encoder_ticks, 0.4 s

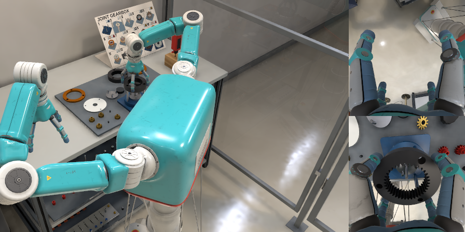R joints 95 102 -93 133 -78 77 33, 316 -381 989, -1 0 -100, -97 -24 1, 106, tips 0 -60 124, 60 0 124, 0 60 124, -60 0 124. L joints 98 76 -46 115 -54 115 -16, 321 270 1206, 0 0 -100, 0 -100 0, 126, tips 0 73 123, 73 0 123, 0 -73 123, -73 0 123. Torso joints 430. Base. Camera -266 888 1947, 21 -74 -64, -94 -33 6
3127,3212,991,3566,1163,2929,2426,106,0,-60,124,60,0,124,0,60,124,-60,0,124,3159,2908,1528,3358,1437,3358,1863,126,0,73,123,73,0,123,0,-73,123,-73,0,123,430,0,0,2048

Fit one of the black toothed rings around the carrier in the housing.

3116,3207,987,3568,1151,2917,2437,91,0,-51,125,44,0,126,0,42,125,-43,0,126,3159,2908,1528,3358,1437,3358,1863,126,0,73,123,73,0,123,0,-73,123,-73,0,123,430,0,0,2048
